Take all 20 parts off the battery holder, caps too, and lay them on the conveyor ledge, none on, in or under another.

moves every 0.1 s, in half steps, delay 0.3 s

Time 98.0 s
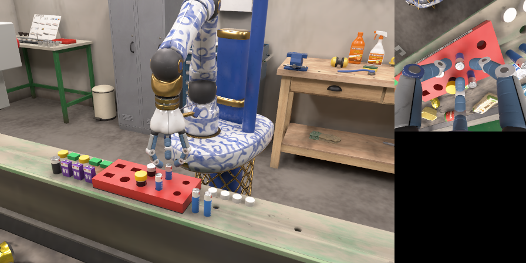C523 R486596432500600500512500401033t500476646i522513646m478512647e510504503

R500512502t500510500i490494500m509495500
R500506502t500505500i496498500m504498500
R500502500t500501499i498499499m502499499
R500496500t500505497i493496496m508496495
R500484500t500509495i488493493m513493492
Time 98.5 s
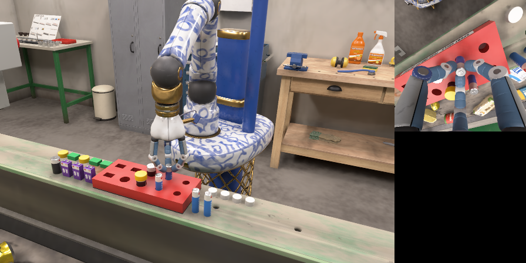C523 R486601432500600500512500401014t500485647i514508647m487507647e510505502

R502454498t500507497i491495495m510494495
R507430493t500507497m509495495
R525422476
R545428456t500508496i489495494m510494494
R563446437t500509496i488494494m512493494
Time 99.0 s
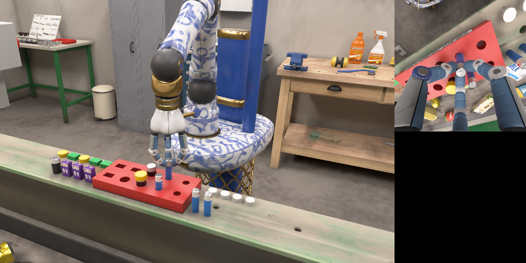C523 R486597432500600500512500401013t500486646i514507646m488507646e509504503

R571466430t500510495i487493493m513492492
R576484425
R580498424
R578514425e533548435
R573528431
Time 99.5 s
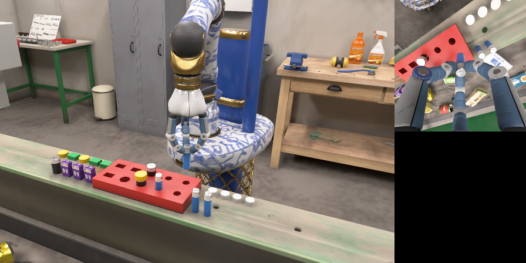C523 R498580420500600500512500401012t500486646i514507646m488507646e513506499

R553558449
R530584469
R512590488
R504580499
R500554502
